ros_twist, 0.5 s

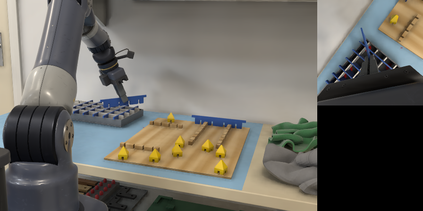R 672 96 878, 33 -26 -91, -61 -79 1, 3. Base. Camera -534 -448 1171, 92 31 -23, 33 -94 2

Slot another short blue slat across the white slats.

twist: {linear: {x: -0.002, y: 0.179, z: 0.002}, angular: {x: -0.01, y: -0.01, z: 0.48}}
gripper: {position: 0.000}
cmd_vel: {linear: {x: 0.000, y: 0.000}, angular: {z: 0.000}}
